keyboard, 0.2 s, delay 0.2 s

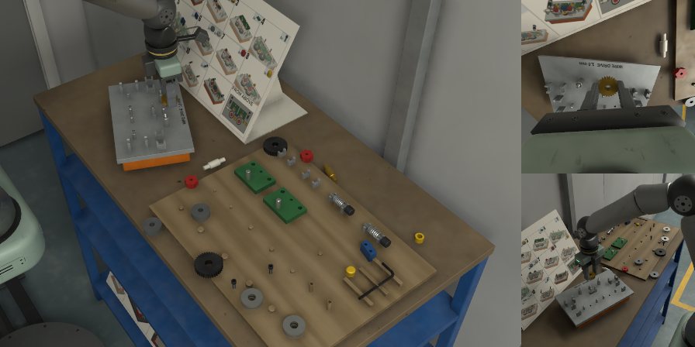R -204 929 1178, 1 100 0, 39 -1 -92, 34. Base. Camera 1040, 0 71 71, 100 0 0

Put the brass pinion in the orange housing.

> a2 f6 w1 x9
